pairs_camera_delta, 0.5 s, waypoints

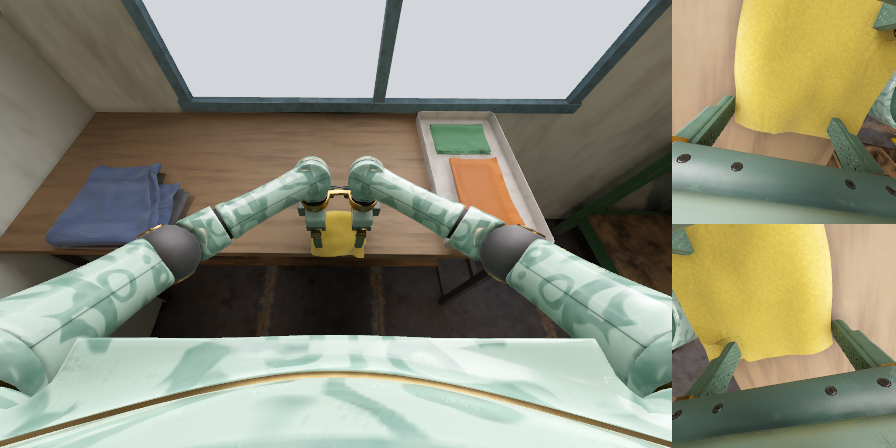R 61 5 704, -2 49 87, 1 -87 49, 106. L -47 5 704, 2 49 87, 0 87 -49, 106. Base. Head 0 60. Camera 1408, 0 -50 -87

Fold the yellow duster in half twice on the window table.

R: position x=+0 y=-3 z=-7 rotation rx=+10.2 ry=+0.1 rz=+0.2 grip=+4 | L: position x=-3 y=-4 z=-7 rotation rx=+10.0 ry=-0.3 rz=+0.0 grip=+3 | base forward=+0 left=+0 turn_left=+0.0
